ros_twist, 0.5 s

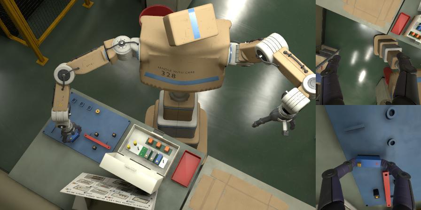R 313 -579 26, 0 0 -100, -79 61 0, 49, tips 0 -33 145, 0 32 146. L 378 373 517, 0 0 -100, 0 -100 0, 126, tips 0 75 146, 0 -74 147. Base. Camera 882 -37 1718, -43 -5 -90, -8 100 -1

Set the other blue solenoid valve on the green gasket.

right_twist: {linear: {x: 0.015, y: 0.080, z: 0.087}, angular: {x: 0.01, y: 0.01, z: 0.05}}
right_gripper: {position: 0.034}
right_thumb: {thumb_x: 0.000, thumb_y: -0.004, thumb_z: 0.002}
right_index: {index_x: 0.000, index_y: 0.004, index_z: 0.004}
left_twist: {linear: {x: 0.000, y: 0.000, z: 0.000}, angular: {x: 0.00, y: 0.00, z: 0.00}}
left_gripper: {position: 0.126}
left_thumb: {thumb_x: 0.000, thumb_y: 0.000, thumb_z: 0.000}
left_index: {index_x: 0.000, index_y: 0.000, index_z: 0.000}
cmd_vel: {linear: {x: 0.000, y: 0.000}, angular: {z: 0.000}}
